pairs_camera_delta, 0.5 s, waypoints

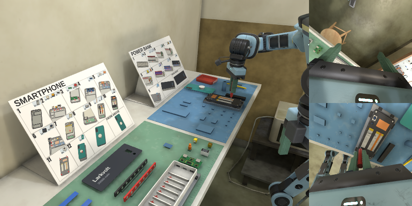R 376 -65 1189, 0 88 47, -10 -46 88, 11. L 318 140 543, 1 89 46, 8 46 -88, 110. Base. Camera 1418, 0 -89 -46

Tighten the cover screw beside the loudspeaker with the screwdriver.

R: position x=+29 y=+10 z=-13 rotation rx=-0.2 ry=-19.4 rz=-9.9 grip=-8 | L: position x=+0 y=+0 z=+0 | base forward=+0 left=+0 turn_left=+0.0
